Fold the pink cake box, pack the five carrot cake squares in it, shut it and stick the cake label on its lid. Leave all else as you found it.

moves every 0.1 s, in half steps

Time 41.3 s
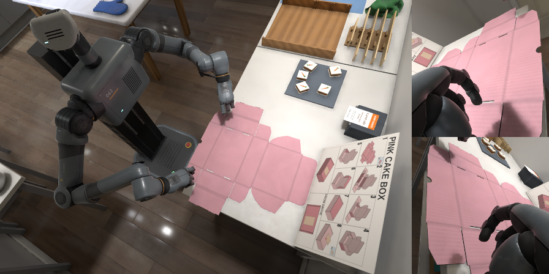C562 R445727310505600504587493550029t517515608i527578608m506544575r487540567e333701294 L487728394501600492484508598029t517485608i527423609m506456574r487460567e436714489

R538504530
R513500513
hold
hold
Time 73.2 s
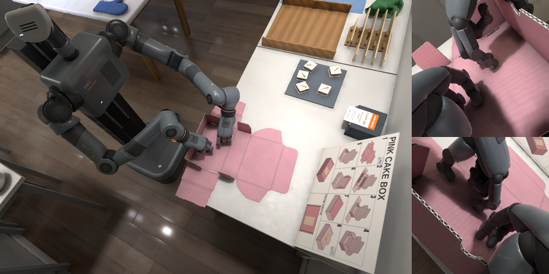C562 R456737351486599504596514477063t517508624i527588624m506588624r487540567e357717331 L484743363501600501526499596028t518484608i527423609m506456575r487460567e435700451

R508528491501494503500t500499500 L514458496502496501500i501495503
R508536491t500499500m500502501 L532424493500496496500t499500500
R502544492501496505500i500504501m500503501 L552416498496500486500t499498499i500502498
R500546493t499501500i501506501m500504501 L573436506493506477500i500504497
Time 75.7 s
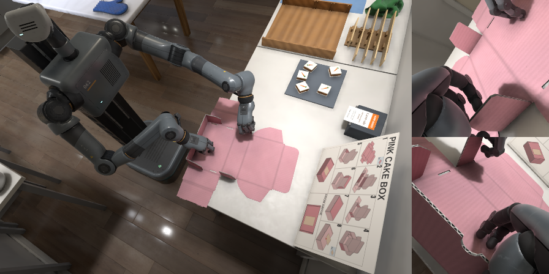C562 R458738350492600503598508481064t517508623i528590624m506586624r487540564e355718331 L513731367533594489533500594013t518475608i525436609m506456575r487460567e441689448

Rt500499501i500498501m500500501r500500497 Lt500497499i500505500
Rt500499501i500499501m500501501r500500497 Lt500496500i500505500
Rr500501498 Li500505500
Rt500501500r500501500 Lt500496500i500505500
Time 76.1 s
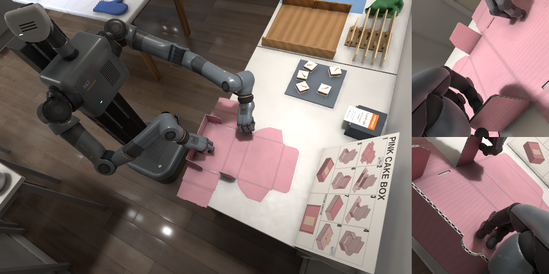C562 R458738350492600504598508481068t517504624i528591624m506586624r487541561e355718331 L513731367533594489533500594006t518471608i525443609m506456575r487460567e441689448

Rt500501500i500500501m500501501r500500502 Lt500496500i500505500
Lt500496500i500505500
Rr500500502 Lt500496500i500505500
Lt500496500
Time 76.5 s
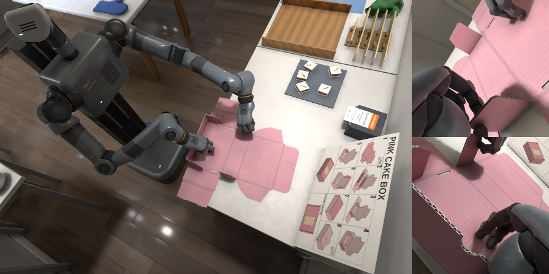C562 R458738350492600504598508481069t517503623i528590625m506586624r487541563e355718331 L513731367533594489533500594000t518467608i524449609m506456575r487460567e441689448

Rt500501500r500500502 Lt500495500
Lt500496498i500504497m500500499r500500499
Lt501489494i499511492m500500497r500500497
Lt503482488i499518485
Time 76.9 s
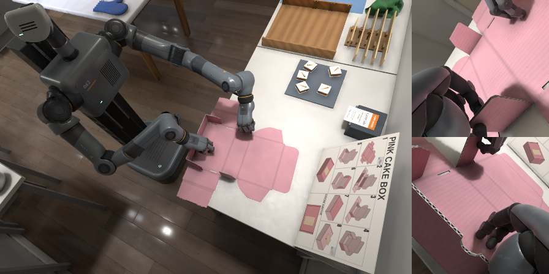C562 R458738350492600504598508481069t517503623i528590625m506586624r487541565e355718331 L513731367533594489533500594000t517464607i524449609m506456573r487460565e441689448

Lt503480488i498520484m500500497r500500497
Rm500502500 L504506500500500493500t504479488i499521483m500500497r500500497
L499502502497500485500m500500497r500500497
Ri500501500 L488496509494500478500m500500497r500500497
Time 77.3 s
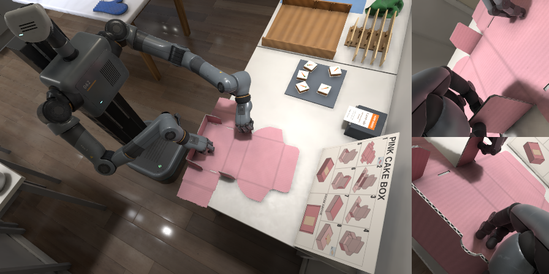C562 R458738350492600504598508481069t517503623i528590625m506586624r487541565e355718331 L512730367540591487532500595000t517463608i524449609m506456570r487460562e440692452

L477492515491502472500m500500497r500500497
Rm500502501 L468494518490502469500
L463500520492502467500m500500497r500499497
L460508521492502467500
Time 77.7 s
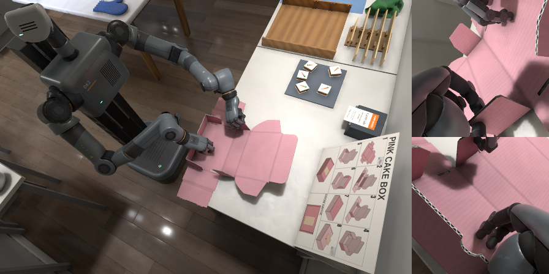C562 R458738350492600504598508481069t517502623i528590624m506586624r487541565e355718331 L505726370561576479533500595000t517463607i524448610m506456566r487459558e434704467

Rr500500501 L460516521492502467500i499522481m500500497
L463524520490500469500t504481488i498522480m500499498r500499499
L467532517494500471500
L470540515495502474500
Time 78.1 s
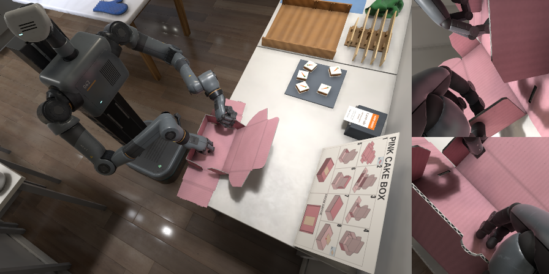C562 R458738350492600504598508481070t517502623i528590624m506587624r487541566e355718331 L498726373577557472533502595000t517463607i524448610m506455564r487458557e423714478

L473546514495502476500
L480554511500500481500t504480488i498522481m500500499r500499500
L488556509503500488500
L500554504503500495500
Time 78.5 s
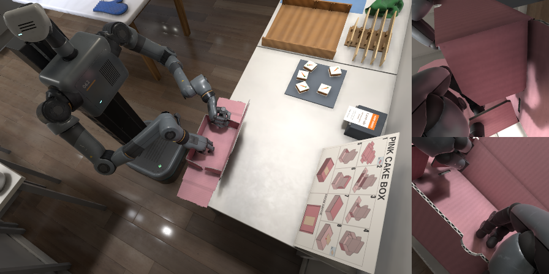C562 R457738350492600503598508481070t517503623i528592624m506588624r487541566e355718331 L492730376584544469533502594000t516463606i524448610m506455563r486457557e412721483

L509548501
Rm500500501 L514544499
R500544493502502517500t499503501i500498501m500499501r500500499 L518538497
Rr500500498
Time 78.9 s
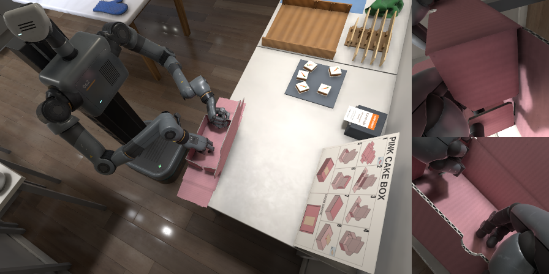C562 R457738350492600503598509481070t517504624i528592625m506588624r487541565e356718331 L491731376585543469533502594000t515464606i524449609m506455563r486457557e411722484

hold
Rt500506500i500496500m500497500r500500498
R499544495502502517500t501511500i499493500m500494500r500500497 L519536495508502502500
R487544502502514517500t501516500i499490501m500492500 L518536490508512502500
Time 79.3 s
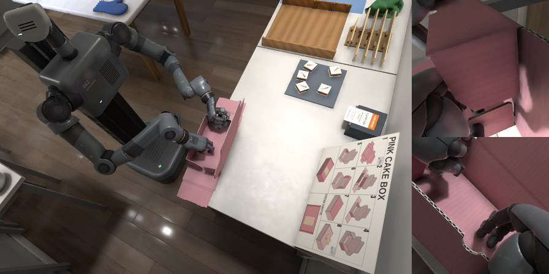C562 R457738350492600504597509479063t517510624i528593624m506587624r487541562e356718331 L491731376584543468535502594000t515464606i524449609m506455563r486457557e411722484

R478544510503524515500t501509500i499492501m500494500r500500497 L518534485508522502500
R482542508503518515500i499487501m500494501r500500497 L519532491505518503500i499520484
R490542501502508517500 L517530494505508503500
Rt500498500i499485501r500501498
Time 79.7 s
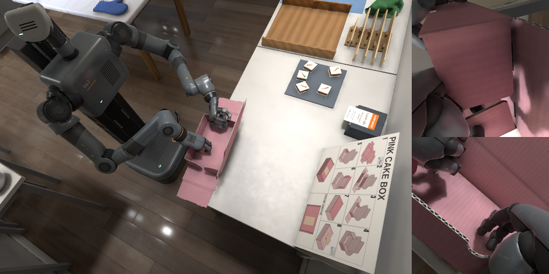C562 R455738352493600505595508469057t517517624i528597624m506584623r487541559e354720333 L492731375581544460543502590000t514466607i524451607m506455563r486457557e418715488

Rt500497500m500497501r500501500 L513532494
Rt500496500r500501501
Ri499487501r500500503
Rt500498500i499488501m500498501r500499503
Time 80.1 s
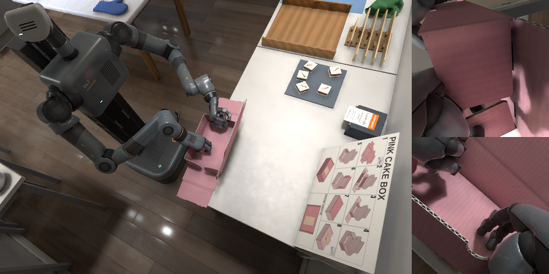C562 R455738352493600504595508469061t517512624i528596624m506584623r487542560e354720333 L492731375581544460543502590000t514466607i524451607m506455563r486457557e418715488

R492538498504498516500t500498500r500499503 L512532495506500501500
R489504496503486518500r500499502 L513532498506488501500
R486462492503476515500r500500502 L514532504506476501500
R487422487500478500500t500495500i499495501m500504501r500500504e508478470 L513530505506480501500
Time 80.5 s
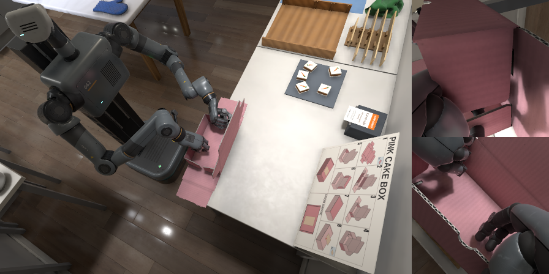C562 R453732351488599504597512480056t517511624i527585625m506582624r487541563e355719331 L493732375584545469534502594000t515465607i524451607m506455563r486457557e413720484

R481402484497486485500t500494500i500503500m500507500
R508524502501504503500 L503502499500502500500 B500500500
hold
hold
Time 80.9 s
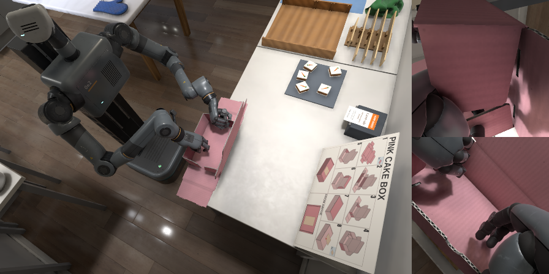C562 R453733350488599504597512480067t517506624i527589625m506589624r487541566e355718330 L493732374583546469534503594000t515465608i524451608m506455563r486457557e413721483

R502500501
hold
hold
R491462504499494495500 L498518508504498498500
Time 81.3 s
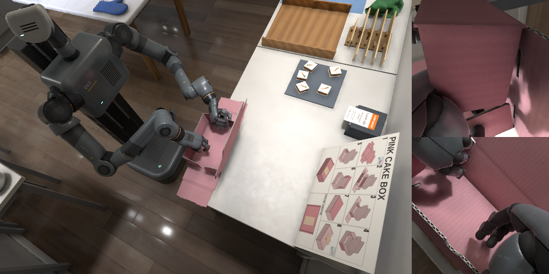C562 R453732351489599504597512480067t517505624i527589625m506589624r487541566e355718330 L493732375583546469534503594000t515465608i524451608m506455563r486457557e413721483

R476424502496488486500 L495526513508496495500
R456422481497484477500 L494526510
R441446458500478472500
R432472439500472472500
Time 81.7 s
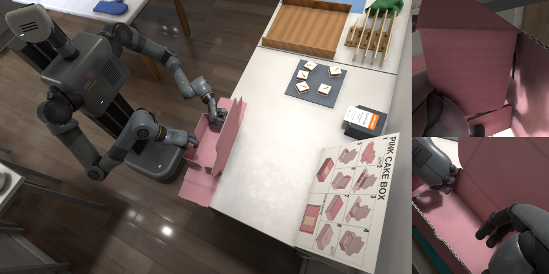C562 R443716345507600502600493494067t517505624i527589625m506589624r487541566e345718325 L492732376584546471532500595000t515465607i524450609m506455563r486457557e412721484

R426490429502470473500e368516483
R424500425502470473500e362512498
R423504427501468475500e369502506
R428504432502470478500
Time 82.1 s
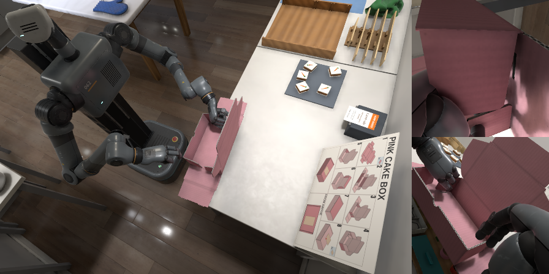C562 R426715330526596506595473518067t517505624i527589625m506589624r487541566e316720323 L492732376584547471533500595000t515465607i524450609m506455563r486457557e412721484

R440504444502476480500
R466504466502486489500
hold
hold
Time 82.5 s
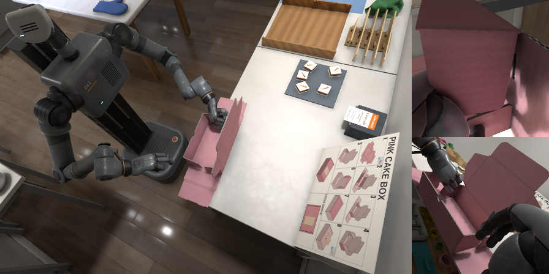C562 R420715325533594509591466526067t517505624i527589625m506589624r487541566e304719325 L492732376584547471532500595000t515465607i524450609m506455563r486457557e412721484

hold
hold
hold
R504504498 L500522504
hold
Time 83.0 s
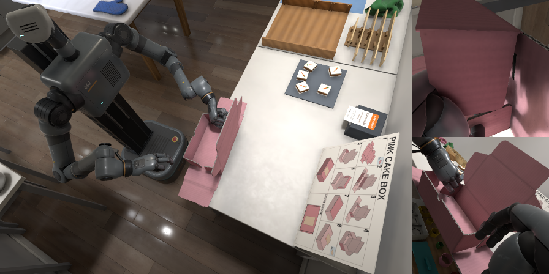C562 R420716324532594509591467525067t517505624i527589625m506589624r487541566e304719325 L492732376584547471532500595000t515465607i524450609m506455563r486457557e412721484

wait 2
Rt500499500i500501500
Rt500495500i500505501m500503500r500499505
Rt500489500i501508501m500509501r500501525
Rt500485498i501513499m500514500r499527549
Rt500487498i501509499m500514500r496554548
